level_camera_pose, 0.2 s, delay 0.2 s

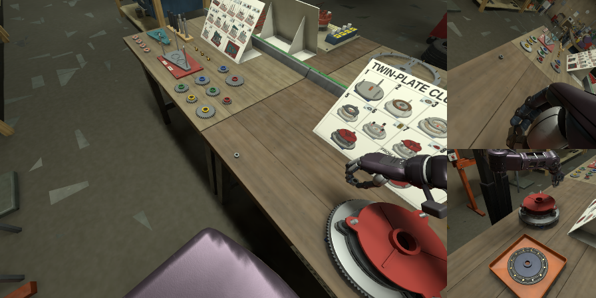R 335 425 198, -2 100 0, -60 -1 80, 10, tips 13 28 104, 20 49 105, 5 52 105, -8 35 47, -18 35 43. Base. Head 50 55. Camera 1433, 0 82 58, 100 0 0
R584606299498600500440499580010t500500500i500500500m500500500r500500500l500500500 B500500500 E500500

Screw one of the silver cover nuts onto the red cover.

R595604295499600500432499573000t500507498i499497499m500496499r500499501
